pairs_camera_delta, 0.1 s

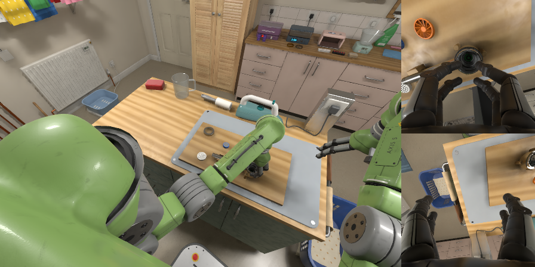R 480 99 556, 0 63 77, -80 -46 38, 126, tips 18 -74 147, 18 74 147, -18 74 147, -18 -74 147. L 214 147 712, 0 64 76, 66 58 -49, 24, tips 18 20 146, 18 -20 146, -18 -19 146, -18 19 146. Base. Camera 724, 0 -65 -76

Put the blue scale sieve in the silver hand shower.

R: position x=+0 y=+0 z=+0 thumb thumb_x=+0 thumb_y=+0 thumb_z=+0 index index_x=+0 index_y=+0 index_z=+0 ring ring_x=+0 ring_y=+0 ring_z=+0 | L: position x=-1 y=-2 z=-1 rotation rx=+0.0 ry=-0.2 rz=-0.2 grip=+3 thumb thumb_x=+0 thumb_y=+3 thumb_z=+0 index index_x=+0 index_y=-3 index_z=+0 middle middle_x=+0 middle_y=-4 middle_z=+1 ring ring_x=+0 ring_y=+4 ring_z=+0 | base forward=+0 left=+0 turn_left=+0.0
